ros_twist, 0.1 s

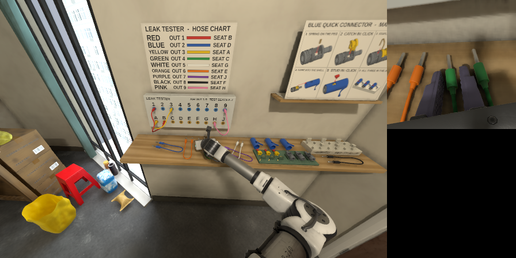R 890 -87 865, 85 14 -50, 16 -99 0, 23. Base. Camera 259 -5 1366, 84 -5 -54, -6 -100 0

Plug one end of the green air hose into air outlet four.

twist: {linear: {x: 0.000, y: 0.000, z: 0.000}, angular: {x: 0.00, y: 0.00, z: 0.00}}
gripper: {position: 0.000}
cmd_vel: {linear: {x: 0.000, y: 0.000}, angular: {z: 0.00}}
